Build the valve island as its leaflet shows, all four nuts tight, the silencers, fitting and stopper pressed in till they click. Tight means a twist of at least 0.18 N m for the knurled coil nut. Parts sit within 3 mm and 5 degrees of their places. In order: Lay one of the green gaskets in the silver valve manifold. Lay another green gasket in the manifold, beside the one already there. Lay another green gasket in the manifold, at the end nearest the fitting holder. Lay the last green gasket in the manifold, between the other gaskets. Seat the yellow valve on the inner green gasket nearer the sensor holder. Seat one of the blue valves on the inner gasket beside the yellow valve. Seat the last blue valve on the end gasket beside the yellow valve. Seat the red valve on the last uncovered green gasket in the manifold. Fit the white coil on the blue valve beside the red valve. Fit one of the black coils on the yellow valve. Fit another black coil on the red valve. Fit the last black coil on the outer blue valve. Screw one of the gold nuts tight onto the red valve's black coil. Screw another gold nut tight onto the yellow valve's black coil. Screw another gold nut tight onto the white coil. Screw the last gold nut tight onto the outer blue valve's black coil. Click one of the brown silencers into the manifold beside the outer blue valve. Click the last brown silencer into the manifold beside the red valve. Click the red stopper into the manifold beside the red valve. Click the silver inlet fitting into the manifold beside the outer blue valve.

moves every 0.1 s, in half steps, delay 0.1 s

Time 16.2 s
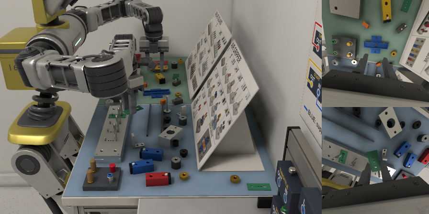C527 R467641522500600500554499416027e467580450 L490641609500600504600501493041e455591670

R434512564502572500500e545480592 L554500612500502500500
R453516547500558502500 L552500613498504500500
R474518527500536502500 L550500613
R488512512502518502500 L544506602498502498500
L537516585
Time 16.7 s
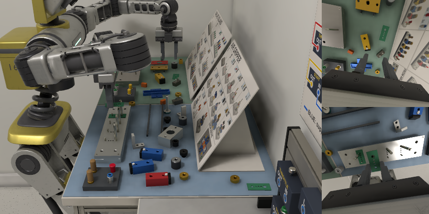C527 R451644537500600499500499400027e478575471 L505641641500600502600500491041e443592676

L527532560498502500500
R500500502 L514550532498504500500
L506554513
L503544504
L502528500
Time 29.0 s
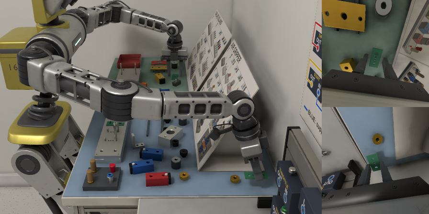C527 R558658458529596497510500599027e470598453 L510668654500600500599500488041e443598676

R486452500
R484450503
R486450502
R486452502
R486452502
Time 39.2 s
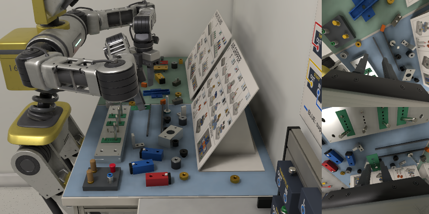C527 R479640526529596500499500600027e470586454 L481641576500600499578500437041e477593648

L549500619502454500500
L549500619502454500500
L549500617500454500500
L549500617500454500500
L549500617502454500500
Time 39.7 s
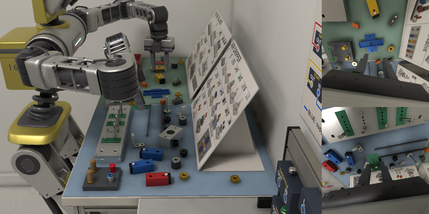C527 R479640526529596500499500600027e471585454 L495641609500600499597500477041e455593670

L549500615502454500500
L546500612502454500500
L540500599502456500500
L532500580502462500500
L523500551500472500500
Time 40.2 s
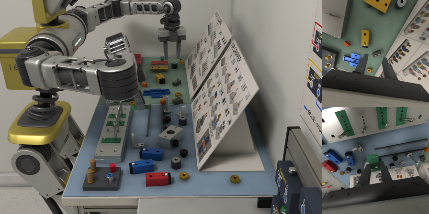C527 R479640526529596500499500600027e471585454 L507641640500600500598501521041e445593675

L513500526500484498500
L506500509502492498500
hold
hold
hold
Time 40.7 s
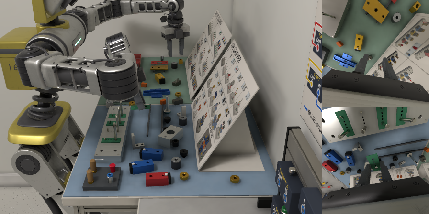C527 R479640526529596500499500600027e471585454 L510641648500600500593500536041e444593676

hold
B496500499
B483500495
B468500491
B457500489
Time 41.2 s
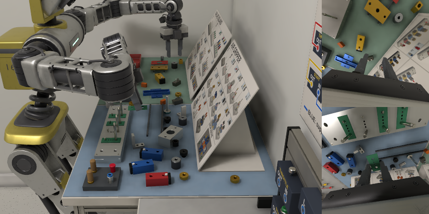C527 R474641525528596500500500600027e467585454 L507641647500600500594500534041e442593675

B455501489
B463501490
B478500494
hold
hold
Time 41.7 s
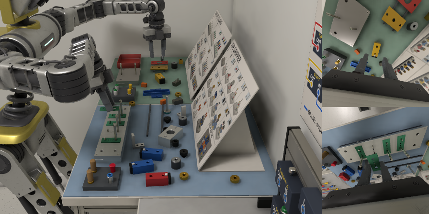C527 R454640524529596499503500600027e443585453 L490641644501600500595499531041e426593675

hold
hold
hold
hold
R500506500 L500508500
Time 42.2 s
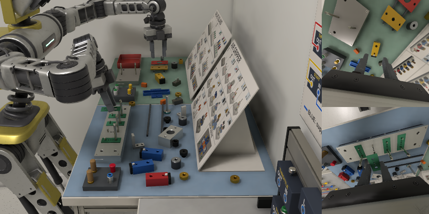C527 R455640524529596499503500600027e444585453 L492641644500600500595500531041e427593675

R500512498 L500518500
R500516498 L500536500
R498516498 L502552498
R498510500 L502552498
R500504500 L502542500500502500500
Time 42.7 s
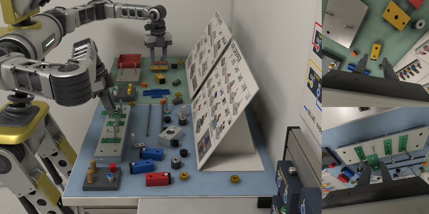C527 R454644524529596499503500600027e444587452 L492650644500600500595500531041e427595675

L500526500
L500510498
hold
L500500500
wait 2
R502502502502502500500
R502504502502504500500
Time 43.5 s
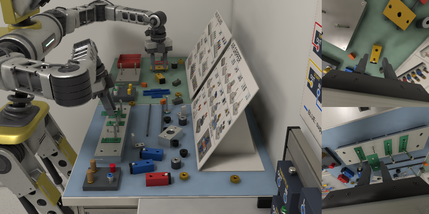C527 R455644524529596499503500600027e444588452 L492655644500600500595500531041e427597675

R502506500500504500500
R500508500
R500508500
R500508500
R500506500
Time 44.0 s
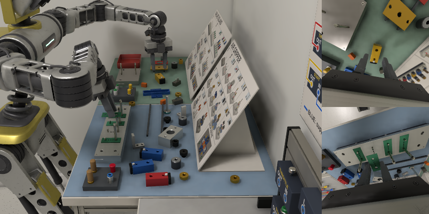C527 R455645524529596499505500600027e444589453 L492655644500600500595500531041e427597675

hold
hold
R500508500 L500506500
R500518500 L500516500
R500536500 L500532502
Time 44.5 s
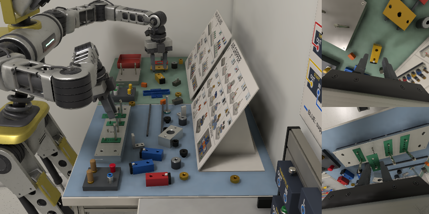C527 R455647524529596499505500600027e444590453 L492655644500600500595500531041e427597675

R500550500 L502544502
R500548500 L502544500
R500538500 L500534500
R500526500 L498520500
R500518500 L500508500500498500500
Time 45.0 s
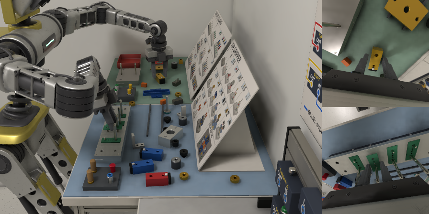C527 R455658524529596499505500600027e444596453 L492665644500600500595500531041e427599674

R500512500
R500510500
hold
hold
hold
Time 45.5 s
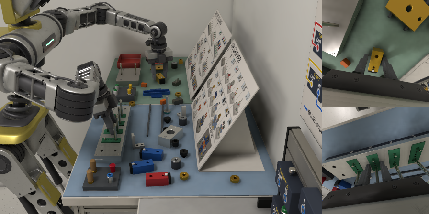C527 R455661524529596499505500600027e444598453 L492666644500600500595500531041e428599674

R500502500500500500514 L500500500500500500473
R500502500500500500507
hold
hold
hold
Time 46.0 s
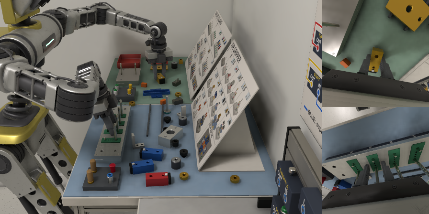C527 R455661524529596499505500600034e444598453 L492666644500600500595500531027e428599674

hold
R500494500 L500494500
R500484500 L500482500
R500460500 L500458500
R500432500 L500430500
R500420500 L500412500
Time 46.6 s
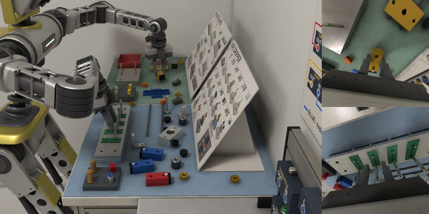C527 R455655524529596499505500600034e444596453 L492660644500600500595500531027e427598675

R503428495 L500408500
R512450479499496504507 L499420494500504500500
R524474458500490510500 L496440482500510500500
R538492432501486514500 L487464458500522502500
R554500408500486516500 L476486427500538502500e517492492
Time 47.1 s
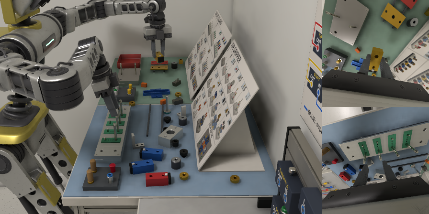C527 R459641517524597500500500600041e439587447 L491639641500600500597500526027e427594675

R561502396500486516500 L468496403500550500500e524494489
R562502392498484517500 L461500388500556500500e533498482
R557504397498484517500 L458500382498558500500
R552508409497484515500 L457500380498558500500
R539522428497486513500 L457500378498558502500
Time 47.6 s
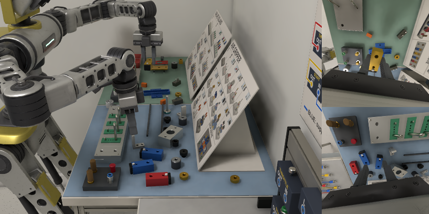C527 R475641489508600502486499599041e424589434 L481638613500600500597500476027e436593670

R526542451496488511500 L459500378500558502500
R513554475496492509500 L459500380500558500500
R505552493e507510505 L457500380498558500500e568496419
R502538500 L457500380498558500500e564494410
R500520500 L457498380498558500500e560494399
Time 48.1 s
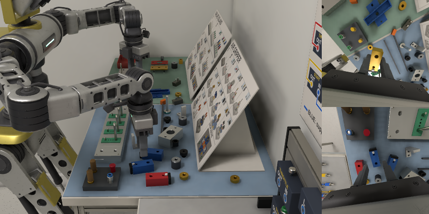C527 R480653480499600500479500598041e424592434 L469638579500600501569501427027e455594652

L459498380498558500500e551498388
L459500380500558500500
L461502388500558500500
L466506401498556500500
L473512424498546500500
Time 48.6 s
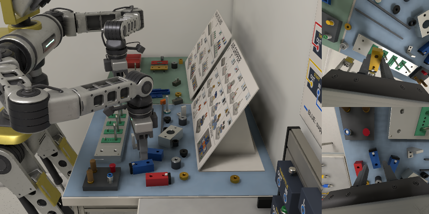C527 R480655480500600500479500598041e424593434 L458638547500600501519501402027e468593620

L483518452498532500500
L493516477498520500500
L498508492
hold
hold
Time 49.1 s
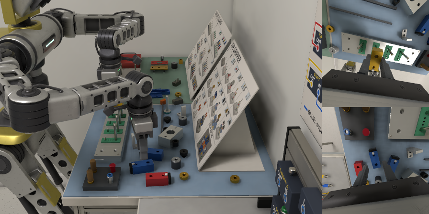C527 R480655480500600500479500598041e424593434 L455642537500600500497500400027e469595608

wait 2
L500500500
L500504502
L500506502
L500508500
L500508500
L500508500
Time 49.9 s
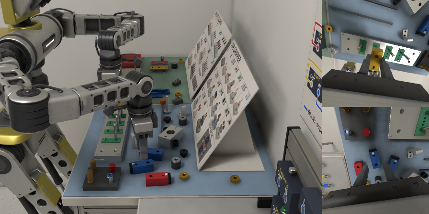C527 R480655480500600500479500598041e424593434 L455643537500600500497500400027e469595608

hold
L502502500
hold
hold
R502508500 L502508500
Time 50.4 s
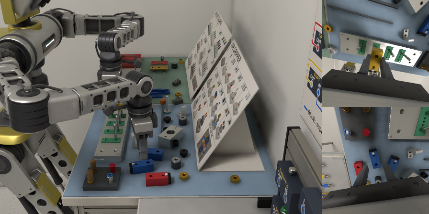C527 R480655480500600500479500598041e424593434 L455644537499600500497500400027e469596608

R502518500 L500520500
R500532500 L500536502
R500544500 L502548500
R502542500 L502544500
R502534500 L502534500
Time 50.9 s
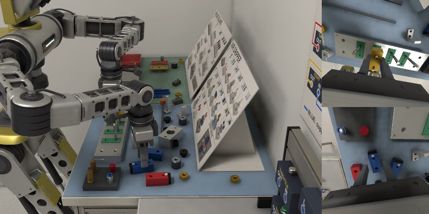C527 R480662480500600500479500598041e425596435 L455653537499600500497500400027e468600608

R500520500 L502524502
R500508500 L502516502
R500502500 L502510500
L502508500
hold
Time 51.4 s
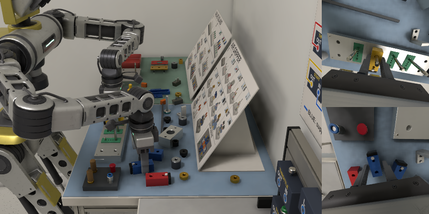C527 R480666480500600500479500598041e425598435 L455658537499600500497500400027e468603609

L502504500
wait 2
R500500500500498500473 L502504500500500498514
L502504500500500498512
R500500500500500500500 L500502500
hold
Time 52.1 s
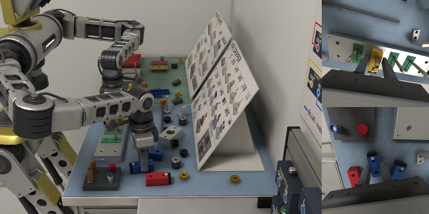C527 R480666480500600500478500598027e425598435 L455659537499600500497500400039e468604609

hold
hold
R500494500 L500494500
R500482500 L500482500
R500458500 L500460500
R500430500 L500434500
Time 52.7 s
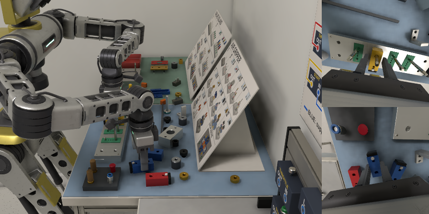C527 R480665480500600500478500598027e425597435 L455657537500600500497500400039e468603609

R502412500 L503426503
R500408500 L512438510
R497422505500502500500e503466503 L534462525
R491442514500506500500 L561484546
R480464537500508500500 L581496562
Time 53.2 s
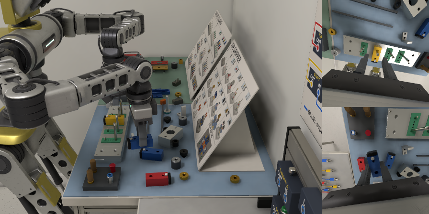C527 R480643480500600500479500598027e424589434 L458641540500600500497500400039e469594611

R463484565500510502500 L594500573
R450494589500512500500 L601500578
R441498603500512500500 L601500578
R436500608500512502500 L601500576
R435502606500512502500e553486548 L601500576
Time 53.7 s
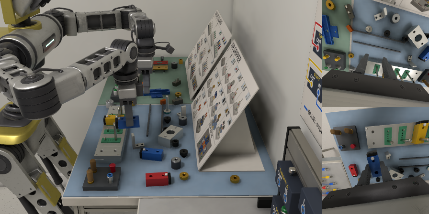C527 R469638499501600500489500599027e430587439 L484640560499600500497500400039e466594629

R443506594502512500500 L593500570
R455512575502514500500 L579500560
R470518552500512502500 L557500543
R484516528500508502500 L534500525
R492510512 L517500511
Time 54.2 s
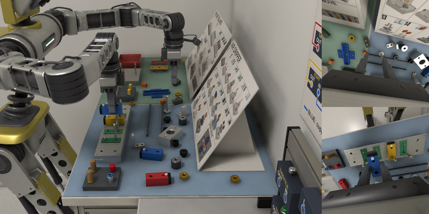C527 R455640522500600499501501600027e443585451 L507640578499600500497500400039e464593635

R498502502502502500500 L505500503
R500500500
hold
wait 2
R500502502
R500504502
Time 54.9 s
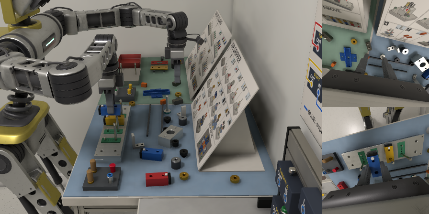C527 R454642524500600500503500600027e443586452 L509640579500600500497500400039e464593635

R500506502
R500506500
R500508500
R500508500
R500506500
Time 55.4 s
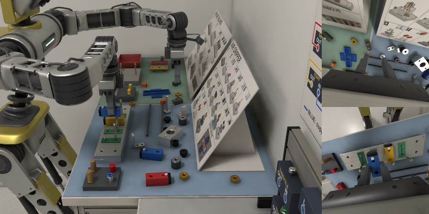C527 R454643524500600500503500600027e444587453 L509640579500600500497500400039e464593635

hold
hold
R500500500
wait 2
R500508500
R500518500
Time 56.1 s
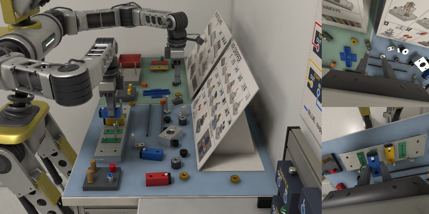C527 R454644524500600500503500600027e444587452 L509640579500600500497500400039e464593635

R500534500
R500548500
R500544500
R500534500
R500524500
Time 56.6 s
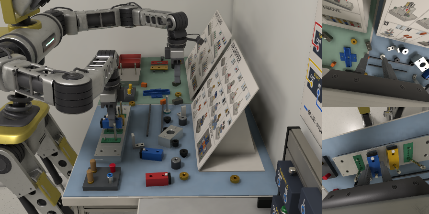C527 R454655524500600500503500600027e444593453 L509640579500600500497500400039e464593635

R500516500
R500510500
R500508500
hold
hold
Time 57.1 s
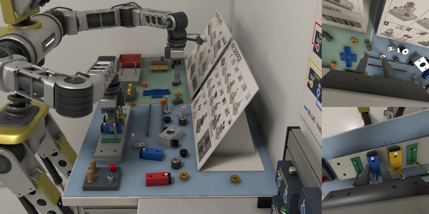C527 R454659524500600500503500600027e444595453 L509640579500600500497500400039e464593635

hold
R500500500500500500514
R500500500500500500512
hold
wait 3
R500494500
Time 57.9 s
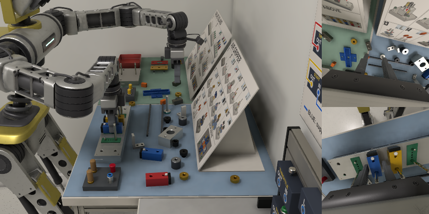C527 R454659524500600500503500600039e444595453 L509640579500600500497500400039e464593635

R500482500
R500460500
R500434500e498458498
R503428497500502500505
R512442489500504500500
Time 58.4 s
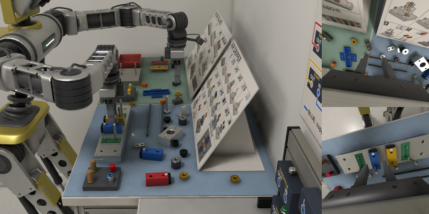C527 R454648524500600501503499600039e444590453 L509640579500600500497500400039e464593635

R531464473500506500500
R557484451498510500497
R578496434498512500500
R589502421500510500500
R591504421500510500500
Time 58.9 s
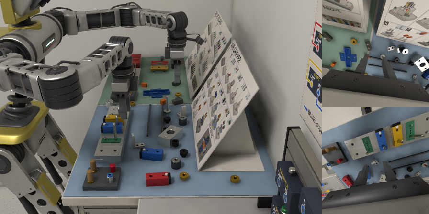C527 R469641512500600500511500599041e439586447 L509640579500600500497500400039e464593635

R584508426500512500500
R567522442500512498500
R545542461500510498500
R524554478500508500500e502518502
R510552492e502514502
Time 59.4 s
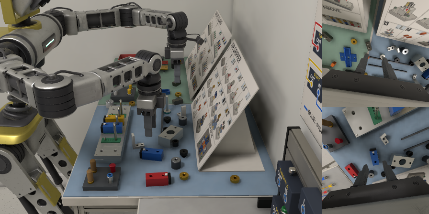C527 R486648496499600501521500598041e436590444 L509640579500600500497500400039e464593635

R502538500
R500520500
R500508500
hold
hold
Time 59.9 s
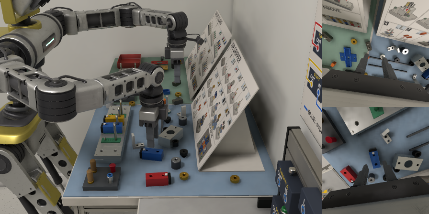C527 R487655495500600501522500598041e437593444 L509640579500600500497500400039e464593635

hold
R500506500
R500516500498500498500
R500532500
R498544500
R500542500
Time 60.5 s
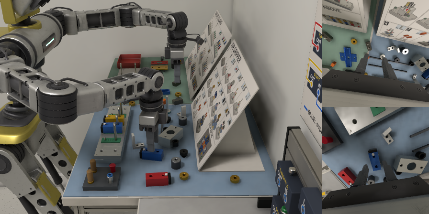C527 R487660495500600499522500598041e437594444 L509640579500600500497500400039e464593635

R500532500
R500520500
R500508500
R500502502
hold
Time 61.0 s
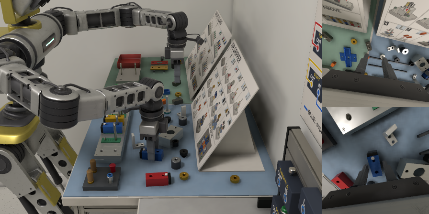C527 R487666495500600499522500598041e437598445 L509640579500600500497500400039e464593635

hold
hold
R500500500500500500473
hold
hold
hold
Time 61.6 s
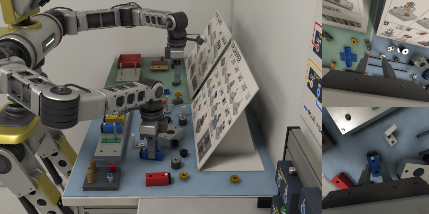C527 R487666495500600500522500598027e437598445 L509640579500600500497500400039e464593635

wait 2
R500494500
R500482500
R500458500
R500430500
R500412500
R500408500
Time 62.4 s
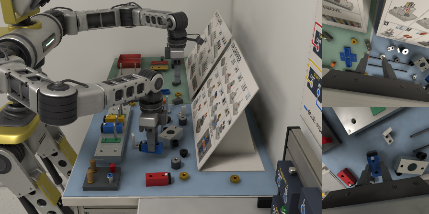C527 R487657495500600500522500598027e437594444 L509640579500600500497500400039e464593635

R497420505
R491440514500498502500
R479464535500494502500e508478510
R463484565500492500500e516484519
R450496589500492500500e527490531
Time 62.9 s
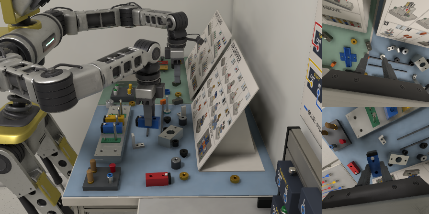C527 R485638499500600500520500598027e437586445 L509640579500600500497500400039e464593635

R441500603500492500500
R436500610500492500500
R436500610500490500500
R438500608502490502500
R439500606502492502500
